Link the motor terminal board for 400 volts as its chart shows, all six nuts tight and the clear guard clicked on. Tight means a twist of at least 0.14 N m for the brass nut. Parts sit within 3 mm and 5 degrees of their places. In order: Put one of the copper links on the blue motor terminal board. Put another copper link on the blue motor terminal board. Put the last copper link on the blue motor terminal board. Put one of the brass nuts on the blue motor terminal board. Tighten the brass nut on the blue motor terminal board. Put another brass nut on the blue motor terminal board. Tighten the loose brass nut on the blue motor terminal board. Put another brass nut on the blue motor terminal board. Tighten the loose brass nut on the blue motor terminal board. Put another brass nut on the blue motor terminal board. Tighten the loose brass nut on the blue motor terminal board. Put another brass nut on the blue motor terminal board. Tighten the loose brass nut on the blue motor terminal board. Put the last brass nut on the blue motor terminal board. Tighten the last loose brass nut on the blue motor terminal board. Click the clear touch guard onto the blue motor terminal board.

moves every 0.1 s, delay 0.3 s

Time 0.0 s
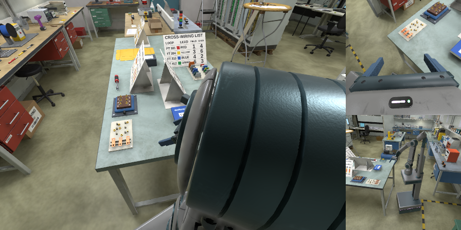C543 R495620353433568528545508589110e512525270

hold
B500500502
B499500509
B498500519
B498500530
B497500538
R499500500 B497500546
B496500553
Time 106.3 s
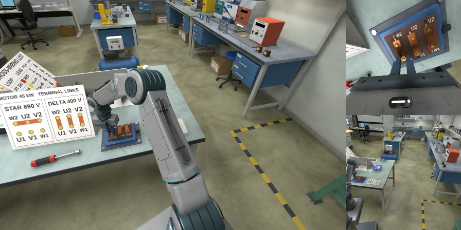C543 R417671395500600499600500492014e479566352

R501500501500512500500
R501500500500512500500
R501500500500513499500
R501500500500513499500
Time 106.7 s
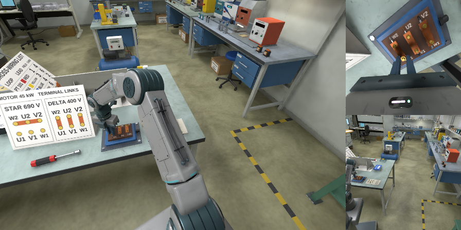C543 R417671395500600499597500475014e478566352

R501500500500509500500
R501500500500504500500
hold
hold
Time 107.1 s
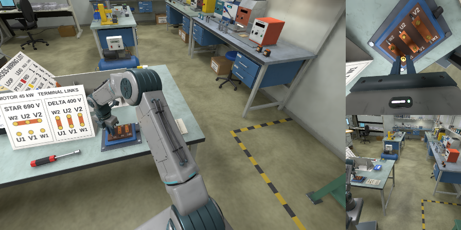C543 R417671395500600499591499458013e477565350

R501500500500500500514
R501500500500500500508
hold
hold
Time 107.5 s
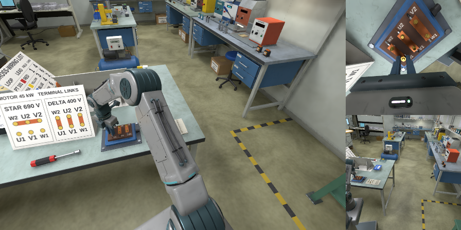C543 R417671395500600499589500454013e477565350

R500500500500487500500
R500500500500463500500
R501500500500446500500
R501500500500441500500
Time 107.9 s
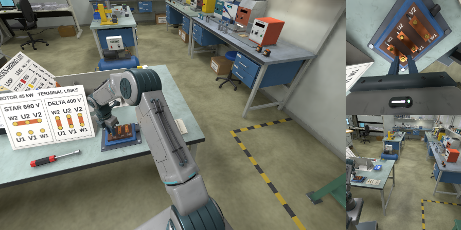C543 R417671395500600499590500456021e477565350

R500500499500440500500
R500500499500440500500
R500499500501448500500
R500500500500462500500
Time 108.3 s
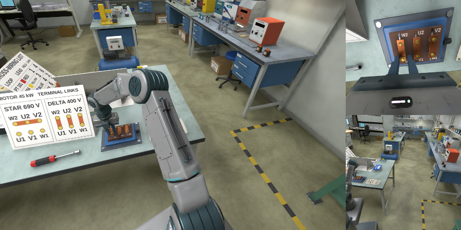C543 R417671395500600499595500532021e481568354

R500500500500473500487e517516516
R500500500500485500500e517517516
hold
hold
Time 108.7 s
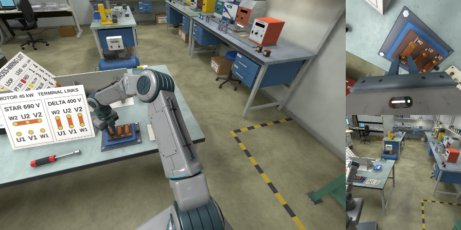C543 R417671395500600499553501585021e486571358

R500500500500501500500
R500500500500506500500
R500500500500510500500
R500500500500512500500
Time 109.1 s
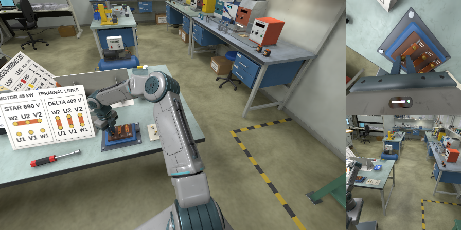C543 R417671395500600499545501589013e490575362

R500500500500513500500
R500500500500513500500
R500500500500512500500
R500500500500512500500
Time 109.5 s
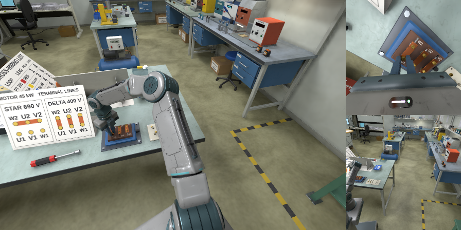C543 R417671395500600499556501583014e490575362

R501500500500512500500
R501500500500512500500
R501500500500512500500
R500500501500512500500
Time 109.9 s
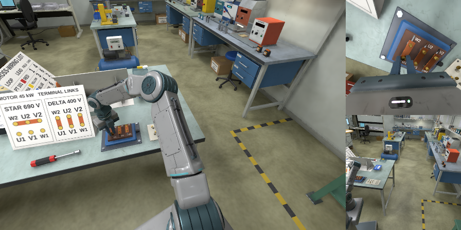C543 R417671395500600499572501570014e488573361

R500500501500511500500
R500500501500507500500
hold
hold
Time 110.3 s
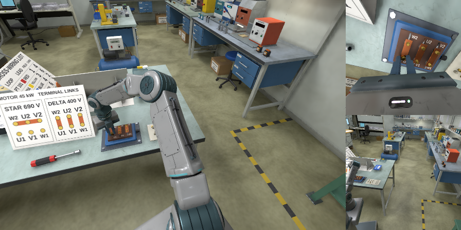C543 R417671395500600499583501556013e487572360

R501500501500500500514
R501500501500500500508
hold
hold
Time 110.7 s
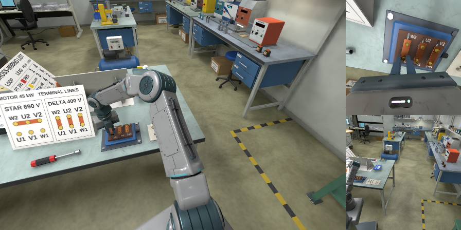C543 R417671395500600499584501554022e487572360

R499500499500496500500
R500500499500475500500
R500499499501456500500
R500500500500463500500
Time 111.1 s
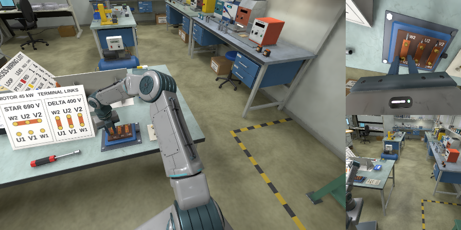C543 R417671395500600499584501555021e487572360

R500500500500480500500e506508506
R500501500500489500500e509512509
R501501499500491500500e513518513
R501501500500492500500e516525516
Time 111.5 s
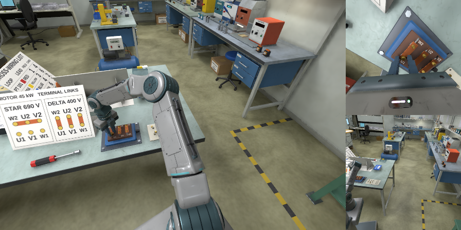C543 R417671395500600499549501587021e490575362

R500501500500491500500e517532518
R500501500500491500500e518542520
R499501498499491499500e516559521
R499501498499492499500e512579519
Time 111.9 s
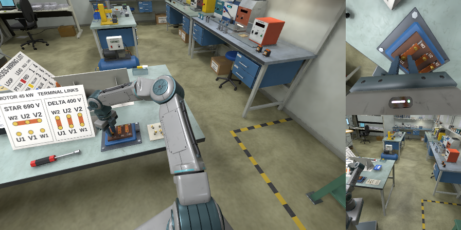C543 R417671395500600499536501593021e495582367

R502501502500496500500e508571512
R503501503e506538504
R502500501
hold
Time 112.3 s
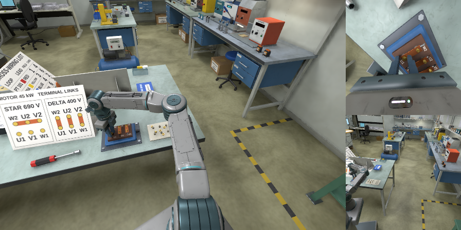C543 R416671394500600498524502597021e502606375

hold
R500497499500504500500
R500492499500509500500
R504488500500514500500
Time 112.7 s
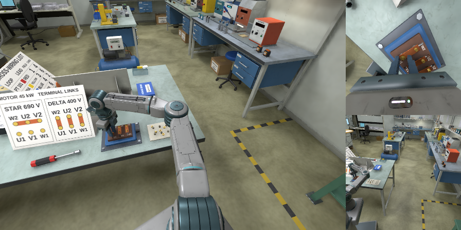C543 R417671395500600499524501597021e503616376

R509486502500520500500e510492500
R520487503500533500500e520494501
R530491503500544500500e530494501
R538495504500548500500e536497501
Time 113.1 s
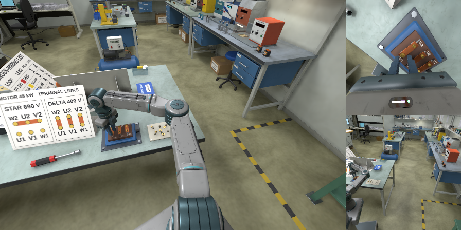C543 R418667395500600499539501592021e504614376

R542497505500547500505e541496499
R543497505500545500500e542496497
R544498505499545500497e541495495
R543499505499545500500e540495493
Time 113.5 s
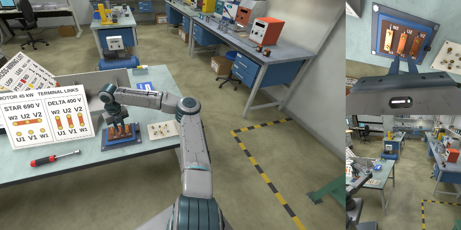C543 R434664397499600499590501543026e520611376

R543502506500545500500e538498492
R542506505500545500500e537501491
R542509505499545500500e535502490
R542511505499548500500e535502488
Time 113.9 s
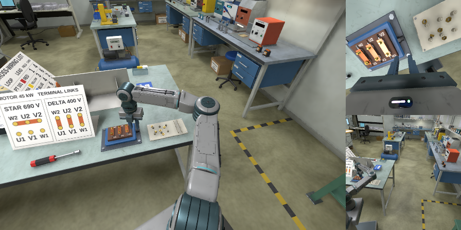C543 R450663399499600499599501486023e533609374

R542512505500551499500e533501487
R541512505500552499500e531499486
R539512504500551500500e531502485
R534513504500550500500e525503487
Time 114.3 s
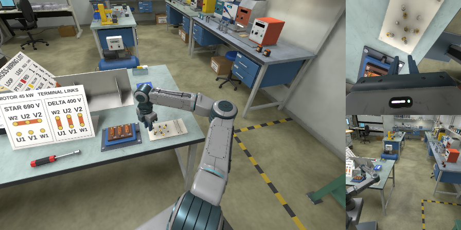C543 R468667401499600499567500426023e549610369

R526513503500546500500e518503490
R514511502499535500500e510501494
R506508500499523500500e504503498
R501503500500512500500
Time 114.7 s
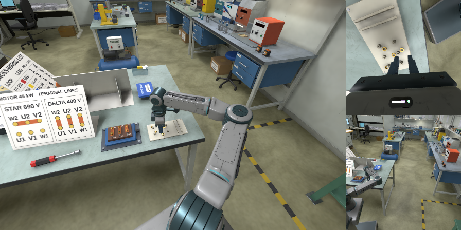C543 R483672402499600500498500400023e562611363

R500501500
hold
hold
Re499495500
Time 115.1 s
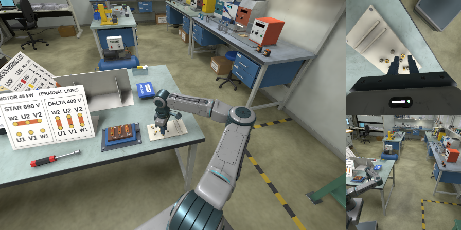C543 R486675402499600499468499405023e565612361

Re496476499
R499499500e492457497
Re487447495
Re481446494
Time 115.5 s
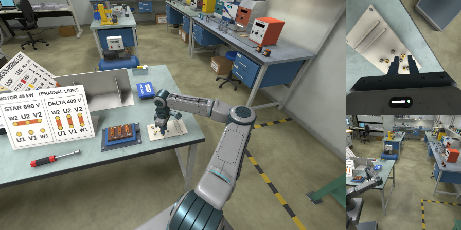C543 R486675402499600499469499405023e564611361

Re478449493
Re475454492
R499499500500499500500e472458492
Re470461491
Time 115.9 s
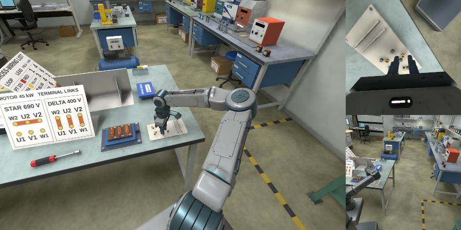C543 R486676402499600499468499405023e556585359

Re469465491
R500499500e469470491
Re469473491
R499499500e468477491
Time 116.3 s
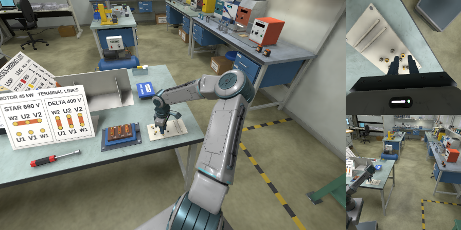C543 R486675402499600499469499405023e547572356

Re468480491
Re469483492
Re470485492
Re471488492
